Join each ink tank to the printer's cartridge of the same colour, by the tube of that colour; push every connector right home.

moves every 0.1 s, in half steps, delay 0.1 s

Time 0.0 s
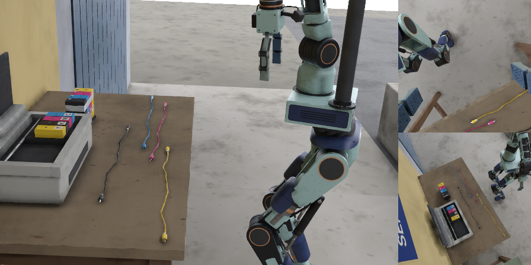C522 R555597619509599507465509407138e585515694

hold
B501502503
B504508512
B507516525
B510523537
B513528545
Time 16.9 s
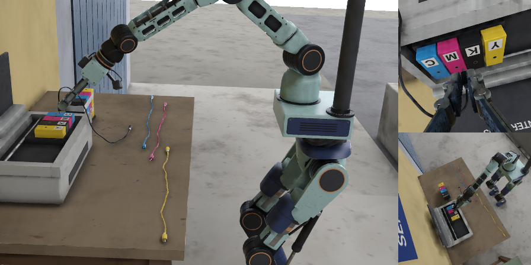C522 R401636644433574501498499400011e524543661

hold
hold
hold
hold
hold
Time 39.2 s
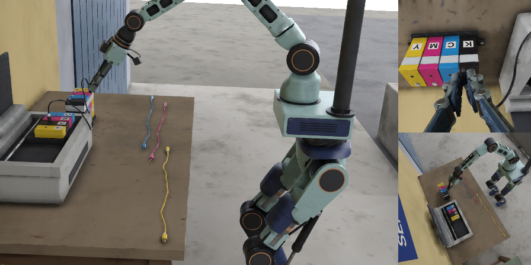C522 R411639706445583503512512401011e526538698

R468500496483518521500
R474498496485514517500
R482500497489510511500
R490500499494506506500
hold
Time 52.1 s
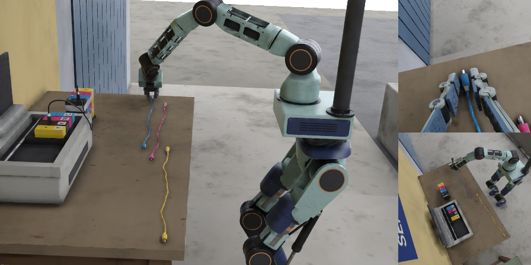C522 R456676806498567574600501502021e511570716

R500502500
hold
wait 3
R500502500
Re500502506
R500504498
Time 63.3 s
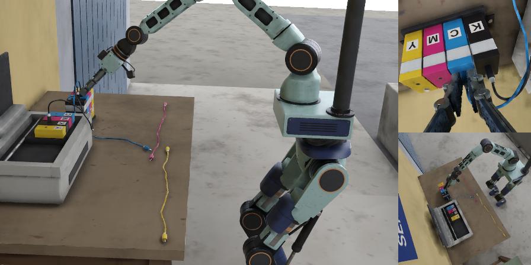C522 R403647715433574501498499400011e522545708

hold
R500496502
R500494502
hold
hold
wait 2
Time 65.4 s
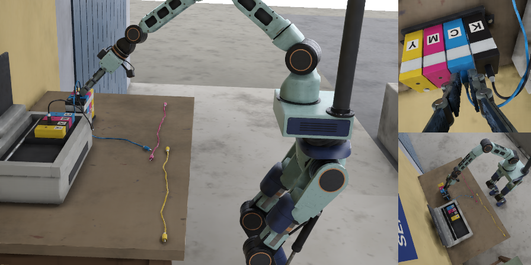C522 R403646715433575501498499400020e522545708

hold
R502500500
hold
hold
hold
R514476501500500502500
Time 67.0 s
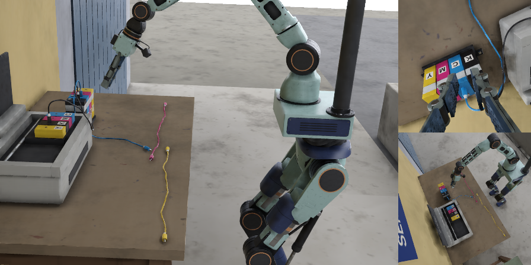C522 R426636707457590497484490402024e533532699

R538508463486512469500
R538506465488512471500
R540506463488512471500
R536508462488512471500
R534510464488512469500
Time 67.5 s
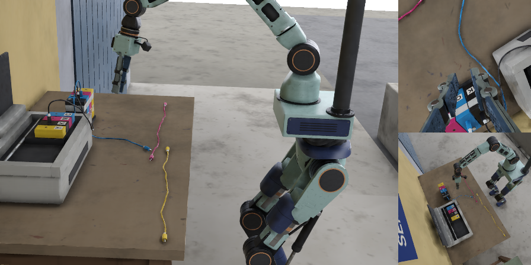C522 R436637697482598490469484406024e529534696

R532508468486510469500
R534506470486512471500
R534510470488512471500
R536516466488512471500
R534518466486512471500
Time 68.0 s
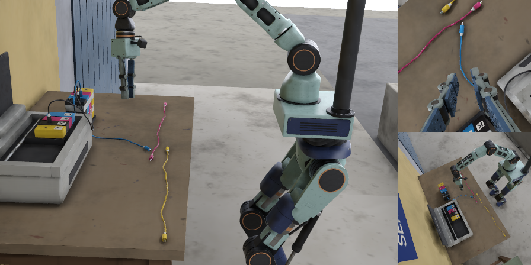C522 R445639688508597479455485412024e522541695

R536518466486512471500
R536522464486512469500
R534526464488512469500
R530530466488512471500
R528534470486510471500
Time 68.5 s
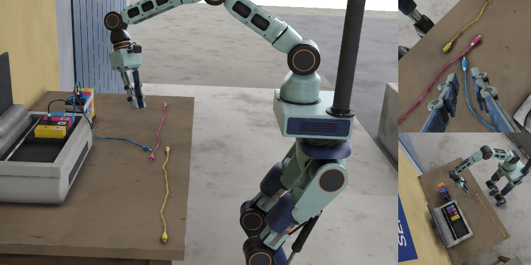C522 R455645678531589465441489420024e515551696

R526540474486512471500
R521542477488512471500
R515542479488512471500
R509548483488512473500
R505564492491508481500
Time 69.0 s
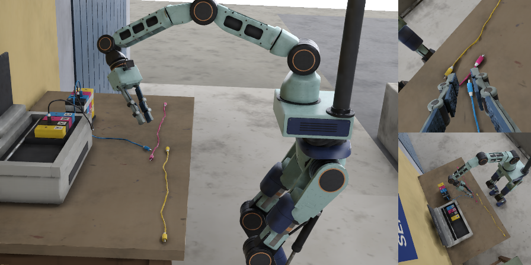C522 R460655671548573451431498428024e507568699

R502574496493504488500
R500568500
R500552502
R500528502
hold
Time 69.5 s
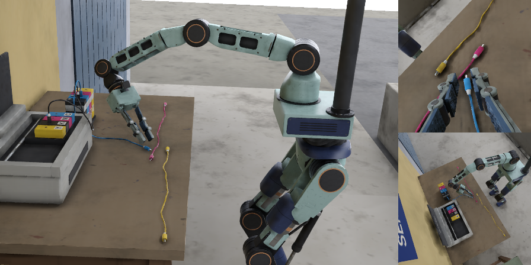C522 R461671671552567447429500430024e502587700

R500500500
hold
R500500500500500500497
R500504502500502500500
R500510502
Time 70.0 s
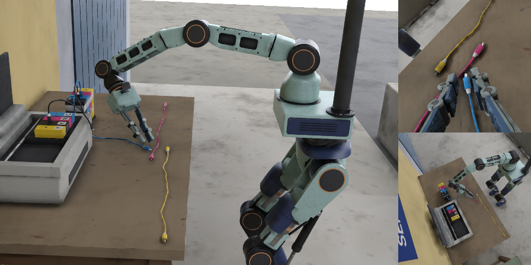C522 R460672671552567447429500430022e502587700

R500514502500504500500
R500518500500506500500
R500514502
R500510502500502500500
hold
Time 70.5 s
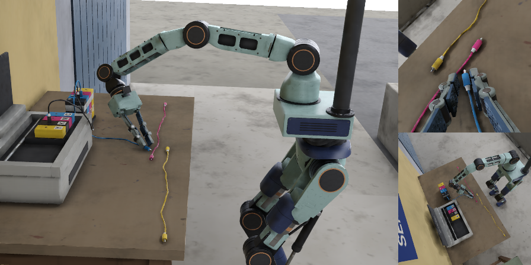C522 R461675671550567445426500432021e502588702

hold
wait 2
R500502500
R500504500
R500504500
R500504500
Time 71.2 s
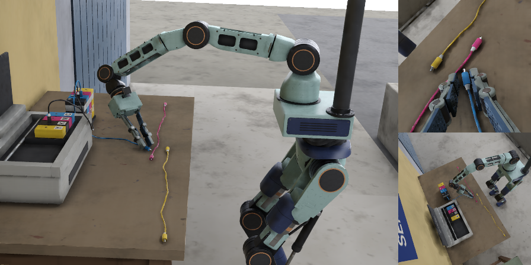C522 R461676671550567445426500433021e502589702

hold
R500502500
R500502500
R500504500
hold
R500500500
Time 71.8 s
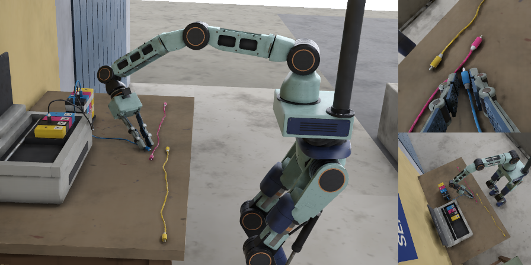C522 R461677671550567445426500433021e502589702

hold
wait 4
R500500500500500500479
hold
hold
hold
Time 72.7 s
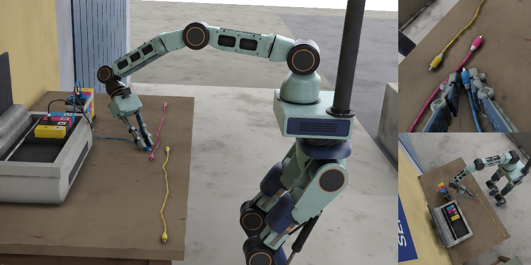C522 R461677671550567445426500433013e502589702

hold
hold
hold
hold
R498476500504498506500
R494450500507496514500
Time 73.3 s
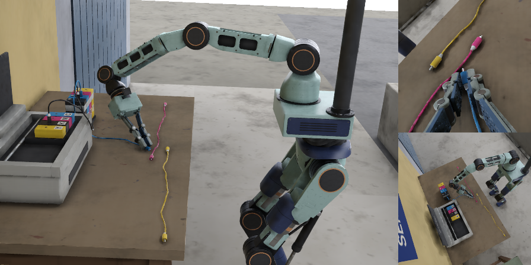C522 R461677671550567445426500433011e502589702

R490424501509492521500
R486414499510488523500
R484418497512488525500
R486430497512488527500
R484436497514488527500
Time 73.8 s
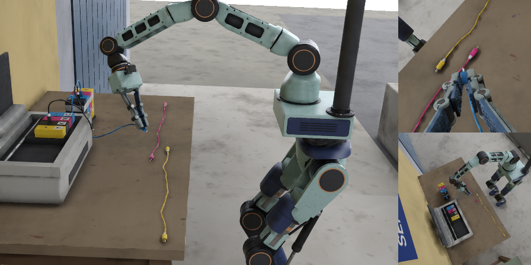C522 R457657671538581456433492426011e508565698

R478440497514486527500
R474442494514486529500
R471444492512488529500
R469446492514488529500
R467448490514488529500
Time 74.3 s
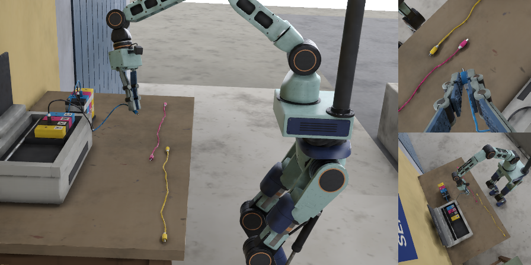C522 R451641670519594470445485418011e518546691

R467450488514488529500
R469454486512488529500
R465460486512486529500
R461466488514486529500
R459472487514488529500
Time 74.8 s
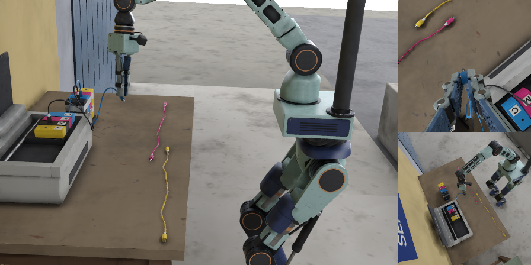C522 R442629667495598483461483410011e527535685

R457474487512488529500
R455482487512488529500
R453490487514488529500
R447496487514488529500
R441498486512488531500
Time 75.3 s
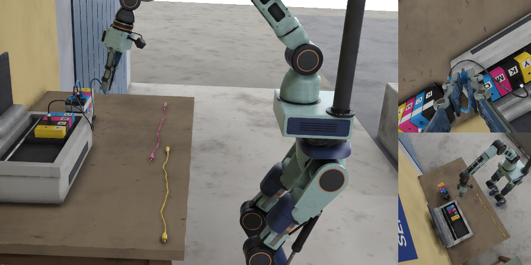C522 R430625663471595493476486404011e532531680

R433500488512488531500
R427502489514488531500
R421502489514486529500
R419500487512486531500
R427500491512488531500
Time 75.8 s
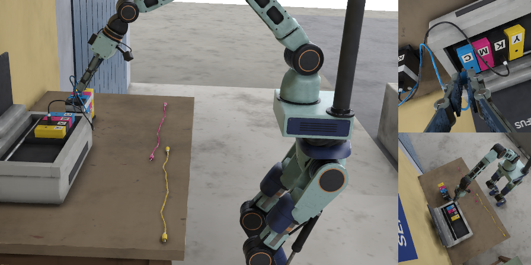C522 R410625660447585499491494401011e529534674

R437504492512490529500
R449530493507492520500
R460560497
R472568498
R482554497
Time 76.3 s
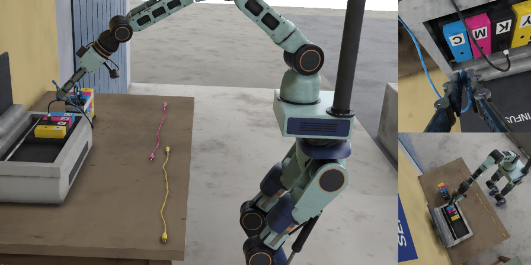C522 R396633659433574500498499400011e522542670

R494530498
hold
hold
hold
hold
R500504498
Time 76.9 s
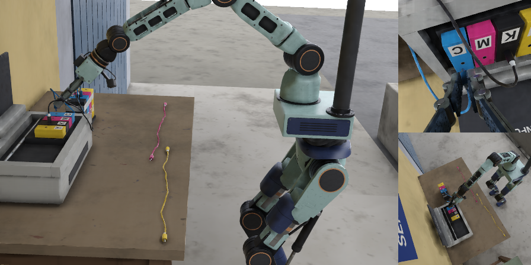C522 R394639658433574500498499400011e519547669

R500508496
R500508496
R500506498
hold
R500504502
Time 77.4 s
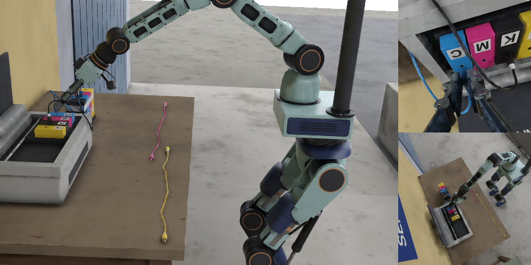C522 R394640658433574500498499400011e518548668

R500506502
R502506500
R502506500
R500504500
R500506500
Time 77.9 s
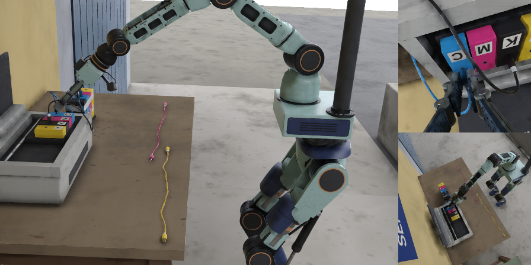C522 R394641658433574500498499400011e518548668

hold
R500506500
R498508500
R498508500
R498508500
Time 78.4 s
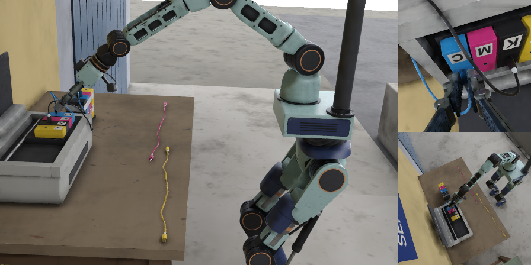C522 R394642658433574500498499400011e518548668

R498510500
R500512500
hold
R500512498
R498514498
R498516498
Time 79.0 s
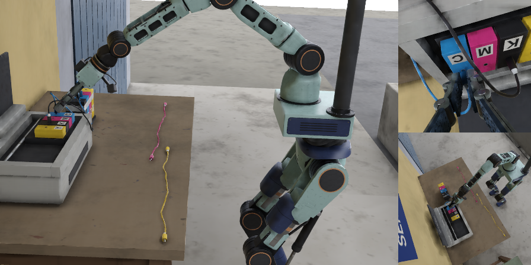C522 R394642658432574500498499400011e518549667

hold
R500518498
hold
R500520500
R500518500
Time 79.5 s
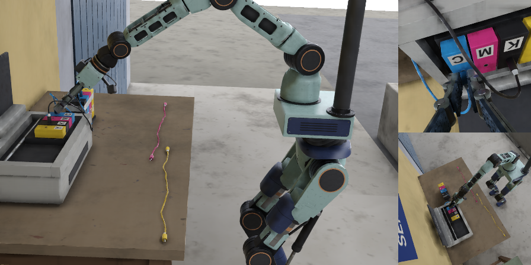C522 R394643658432573501498499400011e518549667

R500518498
hold
hold
R500514498
R500512498
R502510498
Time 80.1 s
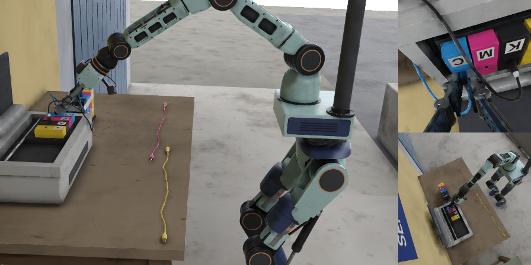C522 R394644658432573501498499400011e518549667

R502506498
R502504498
hold
R502502498
R502500498
R502498498
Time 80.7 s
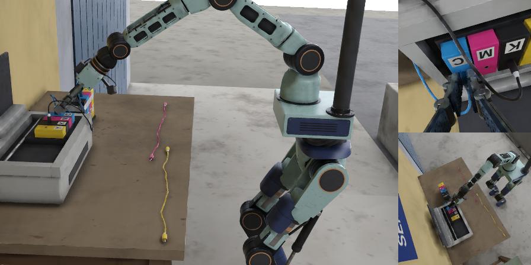C522 R394644658433574501498499400011e518549667

R502496500
R502496500500500500500
R502494500
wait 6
R502498500
hold
hold
hold
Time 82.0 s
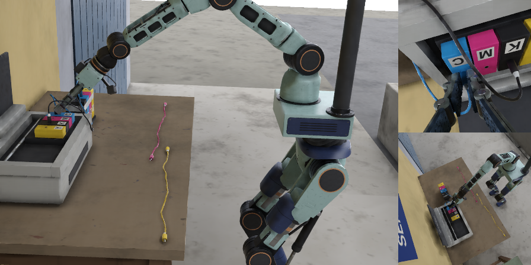C522 R394644658433574501498499400011e518549667

R500500500
hold
hold
hold
R500500500500500500515
R500500500500500500513
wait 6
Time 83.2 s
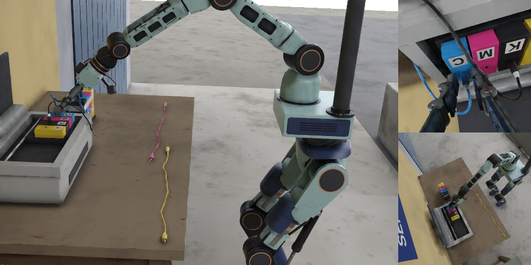C522 R394644658433574501498499400024e518549667

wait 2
R514476499
R530452496
R546432497
R554432501502500498500
R555442507506496494500
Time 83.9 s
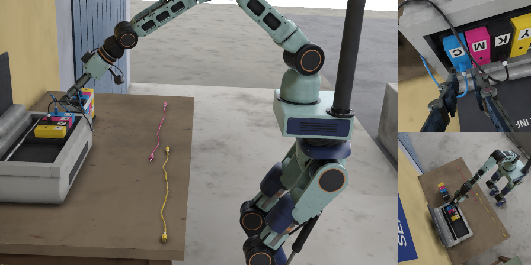C522 R402633657432574501498499400024e524541667

R555460510511490487500
R555470520515484483500
R558474528519482481500
R556478536519482479500
R557482540519482479500
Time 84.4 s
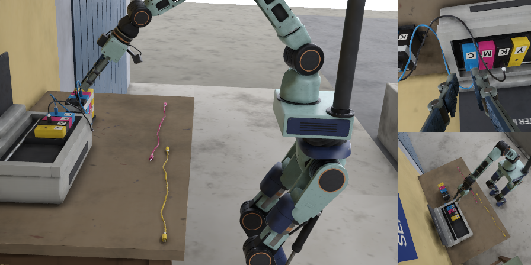C522 R417623662442581503511511401024e535529673

R555484549519480479500
R554486553519480479500
R548490557519482479500
R544494557521482479500
R538498556521480479500
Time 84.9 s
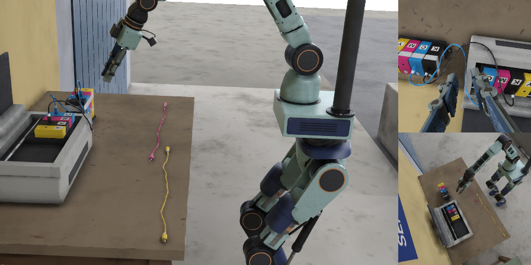C522 R431619676457590509531524408024e542524680

R532500556519480479500
R530502562519482479500
R530506564519482479500
R532510564519482481500
R532514564521480481500
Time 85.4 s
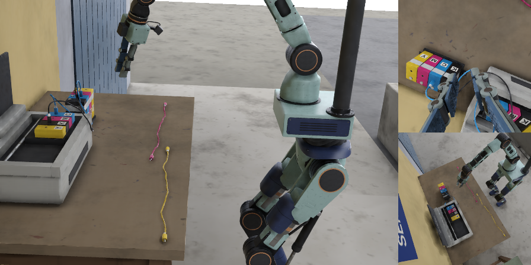C522 R441619692472594518552531421024e542523684

R532516568521480481500
R533518570521482479500
R533518570519482481500
R531518570519482481500
R531520570519482481500
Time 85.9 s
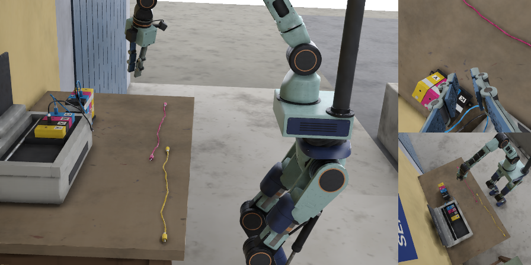C522 R450623711484594531571533438024e541524687

R529524572521482481500
R529524574521482481500
R527524576519482481500
R527526574519480479500
R525528571519480481500
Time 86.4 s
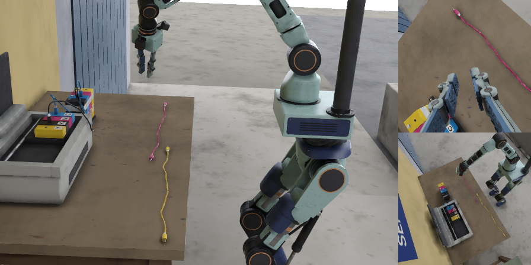C522 R457629731495589546586527457024e538526690

R525528573519482483500
R527530574519482483500
R527534578517484483500
R527538582515486485500
R528542588515486485500
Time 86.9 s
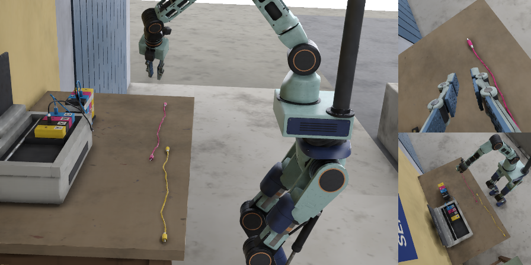C522 R464638752500581559596517476024e534530693

R524546587515486487500
R519552581515486487500
R517556575515486485500
R514560565515486485500
R512566557513486487500
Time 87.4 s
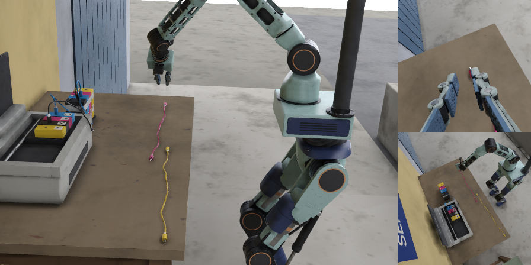C522 R470651774503572570599505490024e525538697

R507572542510490493500
R504576530506494498500
R499566518
R497548512
R498524506
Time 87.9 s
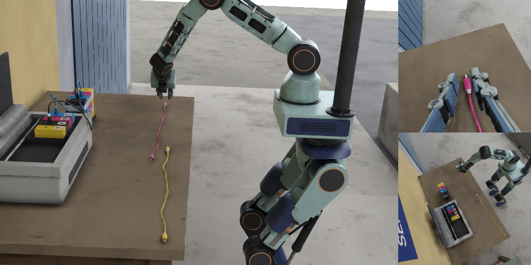C522 R472670784502567574600500497024e514553699

hold
hold
hold
hold
R500504500500500500497
R500510500
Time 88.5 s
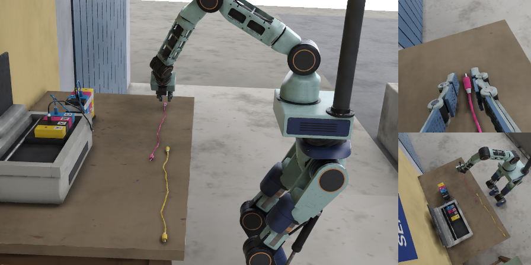C522 R471672784502567574600501497024e513555699

R498514498
R500516498
R500514498
R500510500
R500506500
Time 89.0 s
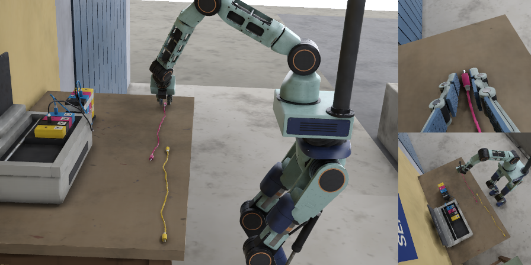C522 R471675784502567574600501497021e511558699

hold
hold
hold
R500500500500502500500
R500502500
R500504500
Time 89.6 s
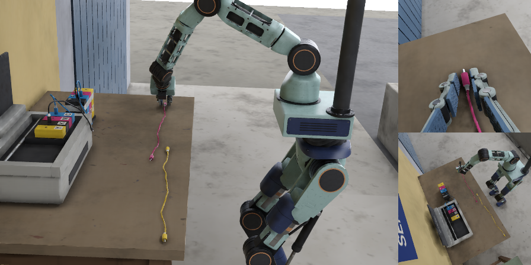C522 R471676784503567574600501496021e511559699

R498504500
R498504500
R500504500
hold
R500502500
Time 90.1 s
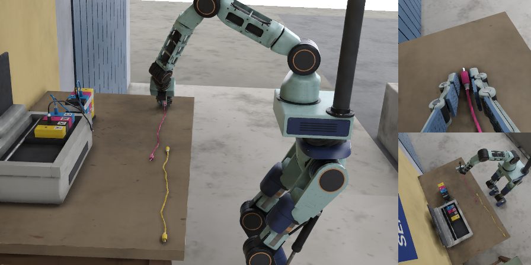C522 R471677784503567574600501496021e511560699

R500504498
R500506500
R500500500
hold
hold
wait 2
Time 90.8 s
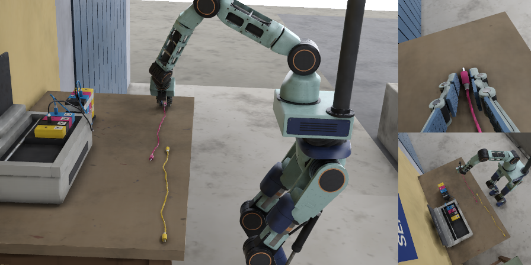C522 R471677784503567574600500496021e511560699

hold
R500500500500500500479
hold
hold
hold
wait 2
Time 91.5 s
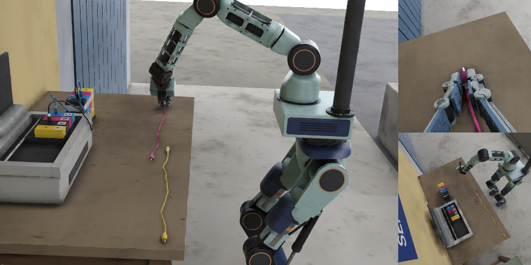C522 R471677784503567574600500496011e511560699

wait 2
R498476496496502502500
R493450490492506507500
R491426487489510511500
R489420483487514513500
R486430477483518515500
